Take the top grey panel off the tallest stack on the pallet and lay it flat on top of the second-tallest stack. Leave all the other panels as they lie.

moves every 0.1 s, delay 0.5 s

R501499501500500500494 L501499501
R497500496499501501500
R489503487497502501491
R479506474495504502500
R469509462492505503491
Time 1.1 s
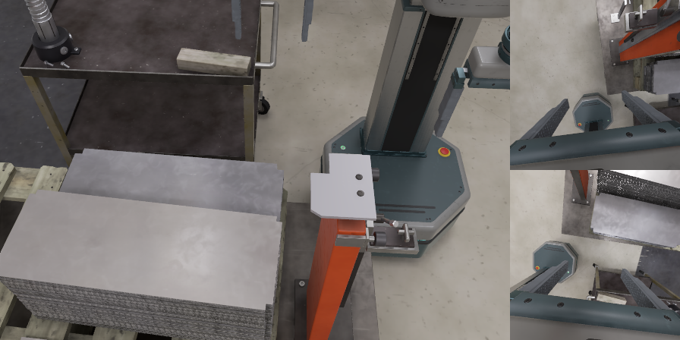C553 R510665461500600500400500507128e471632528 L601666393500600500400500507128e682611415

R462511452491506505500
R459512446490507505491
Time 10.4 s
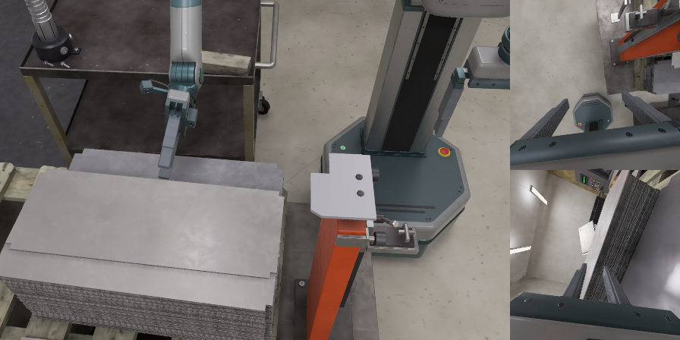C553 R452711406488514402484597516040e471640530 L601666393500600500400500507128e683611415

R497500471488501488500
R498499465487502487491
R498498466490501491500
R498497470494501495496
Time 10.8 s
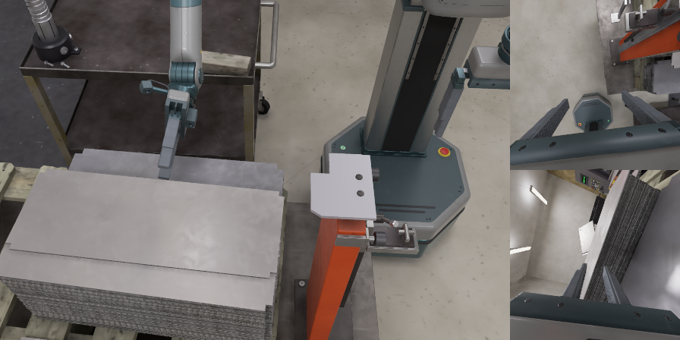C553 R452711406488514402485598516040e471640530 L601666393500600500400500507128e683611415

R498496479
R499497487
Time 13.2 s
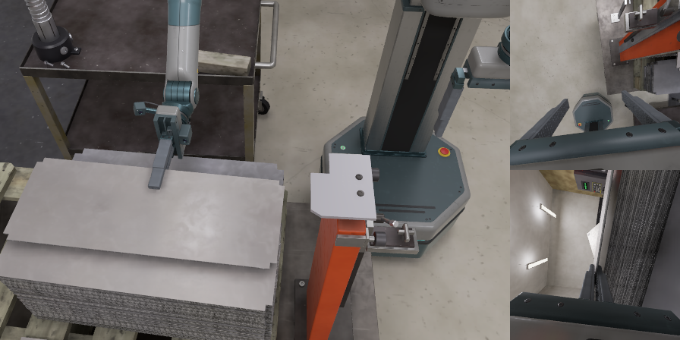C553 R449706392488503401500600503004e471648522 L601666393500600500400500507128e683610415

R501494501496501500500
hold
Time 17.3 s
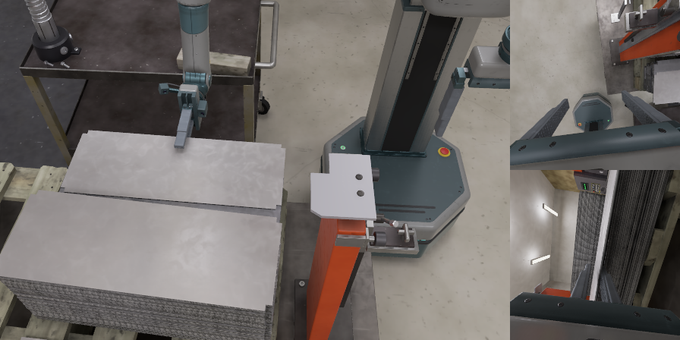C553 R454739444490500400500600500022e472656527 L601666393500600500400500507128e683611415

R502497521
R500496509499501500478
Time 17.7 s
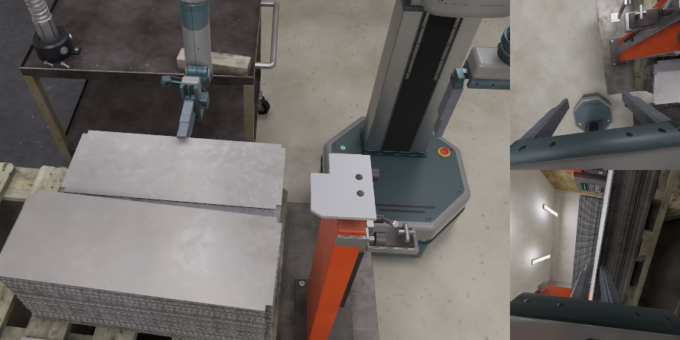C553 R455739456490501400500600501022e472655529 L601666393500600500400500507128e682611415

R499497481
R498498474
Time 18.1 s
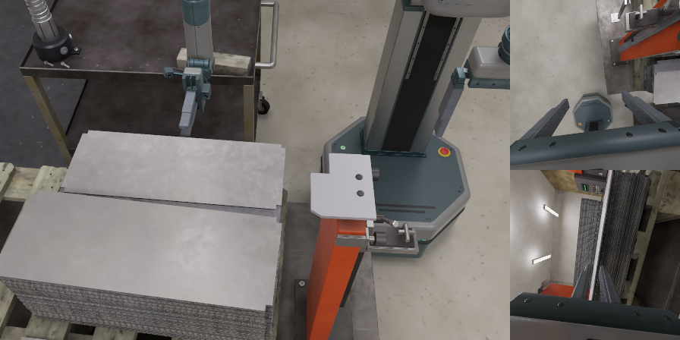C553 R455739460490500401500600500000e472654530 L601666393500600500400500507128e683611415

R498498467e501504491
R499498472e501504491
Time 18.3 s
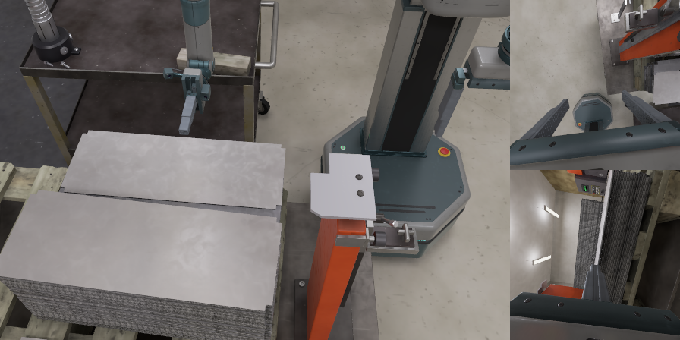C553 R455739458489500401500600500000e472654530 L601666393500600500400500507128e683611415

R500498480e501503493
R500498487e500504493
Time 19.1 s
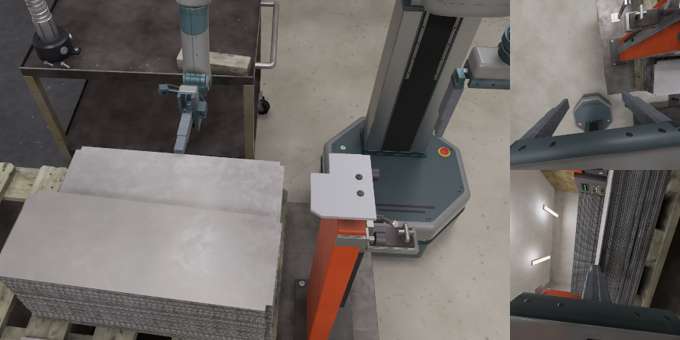C553 R453739442489500401500600500000e472656526 L601666393500600500400500507128e683611415

R503497514500500500540
R503492525500500500540
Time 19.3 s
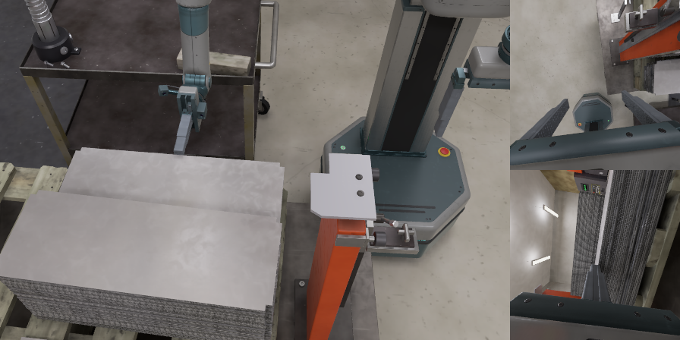C553 R453738442489500401500600500000e472656526 L601666393500600500400500507128e682611415

R504486532500500500540
R504477533500500501540
R504469530500500501540
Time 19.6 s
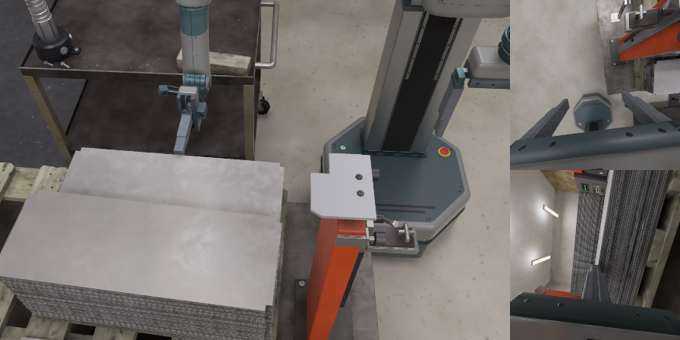C553 R453738442489500401500600500000e472656526 L601666393500600500400500507128e682611415

R503466522500499500540
R502468515500499500539
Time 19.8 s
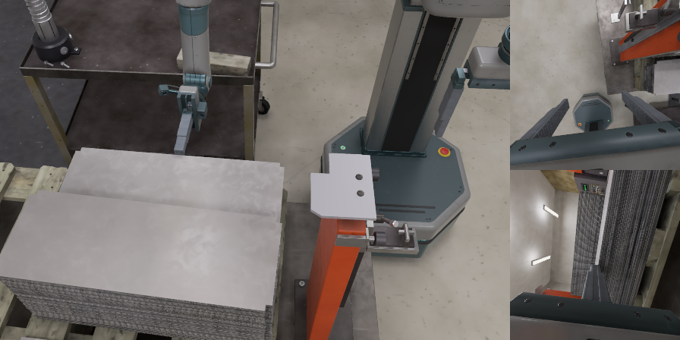C553 R454738444489500401500600500024e472655527 L601666393500600500400500507128e683611415

R502478508
R501487504
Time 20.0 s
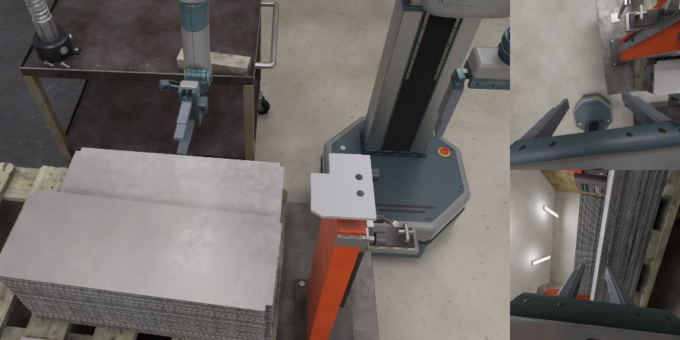C553 R454736449489500401501600500064e472651529 L601666393500600500400500507128e683611415

hold
hold
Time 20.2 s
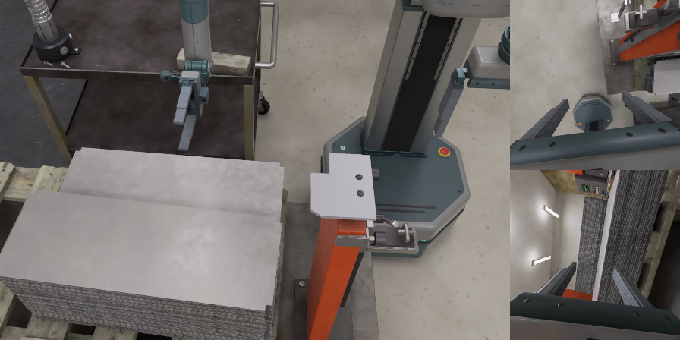C553 R454731454489500401500600500104e471645532 L601666393500600500400500507128e682611415

hold
hold
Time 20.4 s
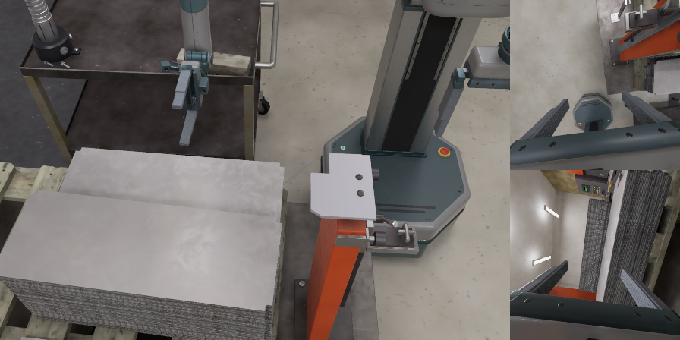C553 R455726456489501401500600501128e471641533 L601666393500600500400500507128e682611415

hold
R501500501
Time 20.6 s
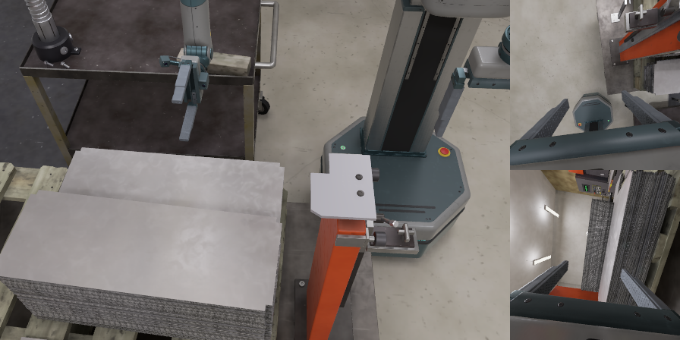C553 R455725456490501401500600501128e471640534 L601666393500600500400500507128e682611415

hold
hold
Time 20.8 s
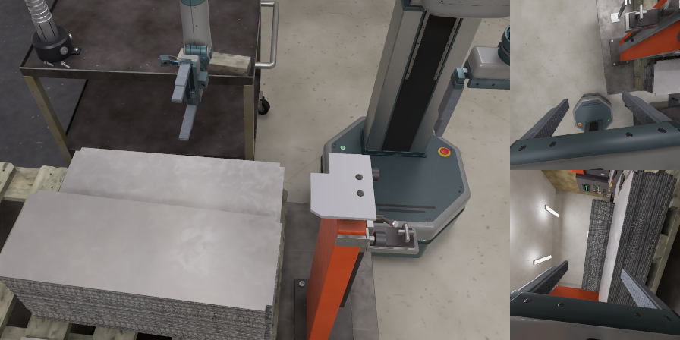C553 R455724456490500401500600500128e471640534 L601666393500600500400500507128e682611415

hold
R501499501
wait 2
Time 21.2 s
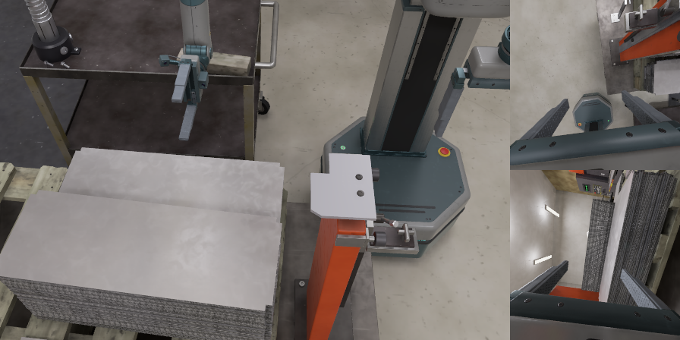C553 R455725456490500401500600500128e471641534 L601666393500600500400500507128e682611415

hold
hold
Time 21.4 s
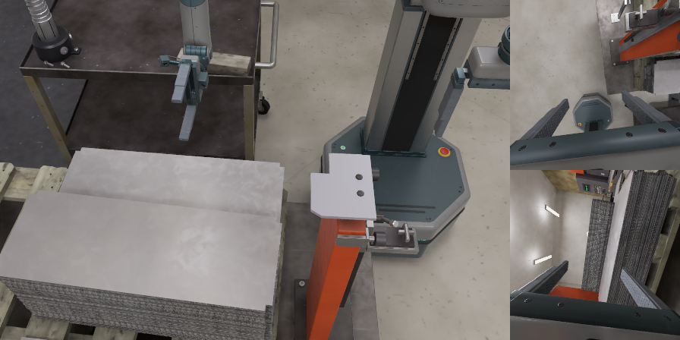C553 R455725456490500401500600500128e471641534 L601666393500600500400500507128e682611415

hold
hold
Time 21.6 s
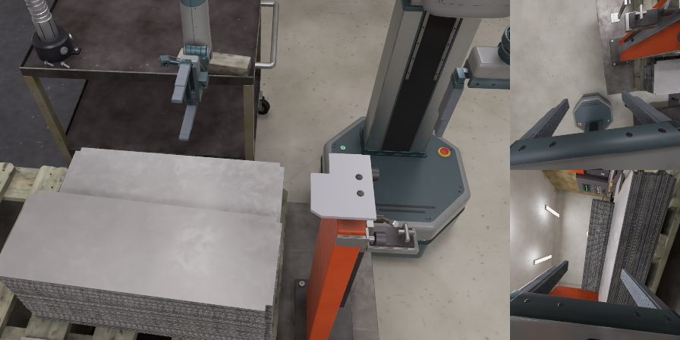C553 R455725456490500401500600500128e471641534 L601666393500600500400500507128e682611415

hold
hold
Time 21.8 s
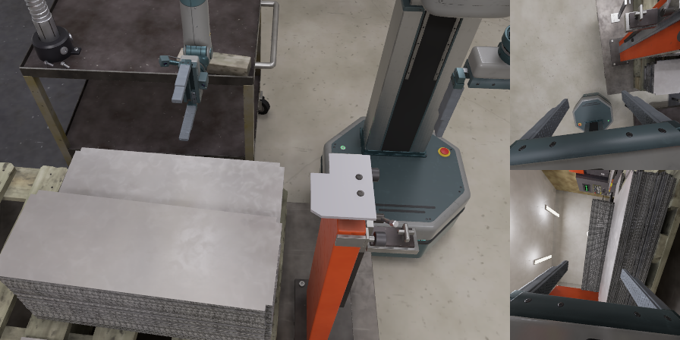C553 R455725456490500401500600500128e471641534 L601666393500600500400500507128e682611415

hold
hold
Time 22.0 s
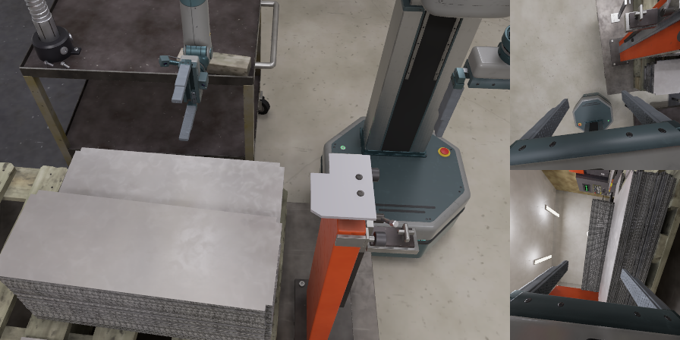C553 R455725456490500401500600500128e471641534 L601666393500600500400500507128e682611415

done
